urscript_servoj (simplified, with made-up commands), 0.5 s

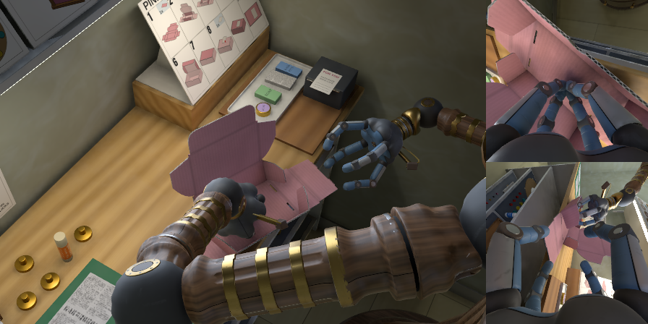R joints -28 -32 40 103 101 -72 -53, 426 -214 857, 46 86 -21, 70 -21 68, 96, tips 0 -59 179, 57 0 179, 0 57 179, -59 0 179. L joints 42 76 -129 106 63 -30 42, 557 37 824, 9 -48 -87, -81 48 -34, 0, tips 0 7 179, 9 -2 180, 1 -12 180, -9 -2 180. Torso joints 459. Base. Camera 171 737 1983, 32 -56 -77, -85 -53 4
right: servoj([-0.4948, -0.5526, 0.7007, 1.7928, 1.7664, -1.2504, -0.9261])
right: rq_move(129)
right: set_thumb([0.000, -0.059, 0.179])
right: set_index([0.057, 0.000, 0.179])
right: set_middle([0.000, 0.057, 0.179])
right: set_ring([-0.059, 0.000, 0.179])
left: servoj([0.7245, 1.3214, -2.2477, 1.8552, 1.0974, -0.5249, 0.7415])
left: rq_move(255)
left: set_thumb([0.000, 0.007, 0.179])
left: set_index([0.009, -0.002, 0.180])
left: set_middle([0.001, -0.012, 0.180])
left: set_ring([-0.009, -0.002, 0.180])
set_torso([0.459])
set_base([0.000, 0.000, 0.0000])

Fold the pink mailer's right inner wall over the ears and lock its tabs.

right: servoj([-0.5604, -0.4423, 0.8152, 1.4820, 1.8489, -1.4650, -1.1587])
right: rq_move(124)
right: set_thumb([0.000, -0.060, 0.179])
right: set_index([0.060, 0.000, 0.179])
right: set_middle([0.000, 0.060, 0.179])
right: set_ring([-0.060, 0.000, 0.179])
left: servoj([0.7211, 1.3133, -2.2512, 1.8447, 1.0933, -0.5227, 0.7403])
left: set_thumb([0.000, -0.017, 0.163])
left: set_index([-0.027, 0.000, 0.153])
left: set_middle([0.000, 0.024, 0.153])
left: set_ring([0.027, 0.000, 0.153])
set_base([0.000, 0.000, -0.0001])
